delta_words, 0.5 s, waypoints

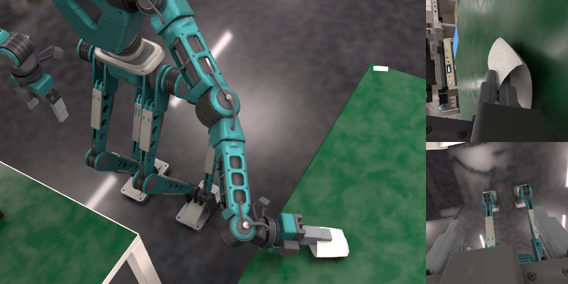R -560 1074 984, 0 100 0, -85 0 53, 94. L 107 1196 636, 90 43 10, -42 90 -4, 6. Camera 1980, -10 79 61, 99 12 0

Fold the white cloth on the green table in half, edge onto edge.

L left 5 up 1 away 1 ccw 2 close 6
